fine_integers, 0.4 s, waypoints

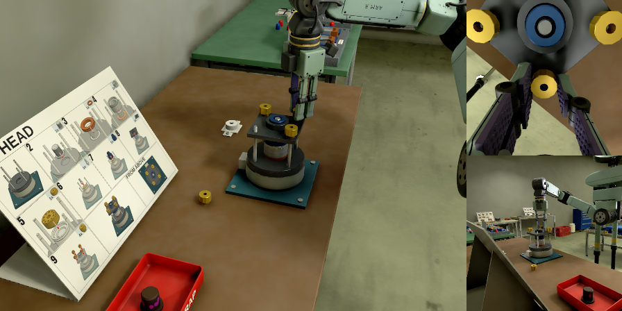R 604 -186 182, 0 0 -100, 71 -70 0, 26. Base. Camera 451 714 643, 28 -79 -55, -95 -32 -1
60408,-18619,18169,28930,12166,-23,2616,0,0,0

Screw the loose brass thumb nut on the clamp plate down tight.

60340,-18365,18330,27896,14557,-2,3636,-11,5,1
